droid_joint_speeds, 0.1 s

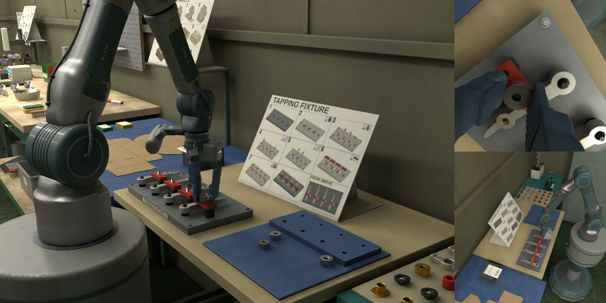R joints -11 21 135 -1 25 -19, 396 66 66, -1 -1 -100, -51 86 0, 26. Torso joints 225. Base. Camera -344 -984 560, 60 75 -28, 78 -63 -3

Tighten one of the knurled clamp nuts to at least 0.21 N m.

[-0.01, 0.03, -0.05, -0.04, 0.00, 2.29, 1.00, 0.000, 0.000, 0.000, 0.00]
